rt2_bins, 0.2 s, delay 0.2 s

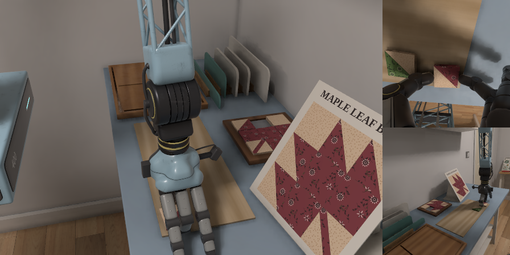R 450 -38 19, 0 -2 -100, 8 -100 2, 53, tips 0 -39 161, 30 124 157, 0 37 163, -30 124 157. Camera 332 -595 598, 22 82 -53, 97 -26 1

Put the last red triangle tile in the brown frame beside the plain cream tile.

0 128 128 129 128 128 128 178 128 128 128 128 125 130 128 128 128 128 124 131
